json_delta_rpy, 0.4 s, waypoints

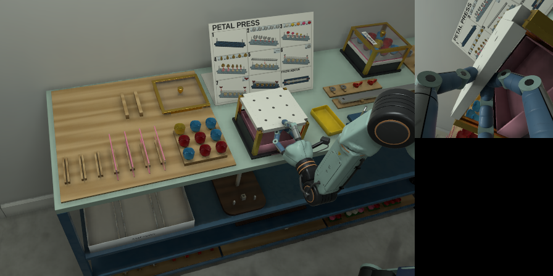R 577 -173 125, 71 -71 6, 4 -4 -100, 8, tips 0 -17 143, 5 8 140, -5 8 141. Base. Camera 472 731 1030, 25 -61 -75, -89 -45 7

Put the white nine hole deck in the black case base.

{"arm": {"position": {"x": -0.1, "y": 0.0, "z": -4.8}, "rotation": {"roll": -0.2, "pitch": 0.2, "yaw": 0.0}, "grip": 0.07, "thumb": {"thumb_x": 0.0, "thumb_y": 23.1, "thumb_z": -14.1}, "index": {"index_x": -19.5, "index_y": -16.2, "index_z": -18.0}, "middle": {"middle_x": 19.6, "middle_y": -16.4, "middle_z": -17.6}}, "base": {"forward": -0.1, "left": -0.1, "turn_left": 0.0}}
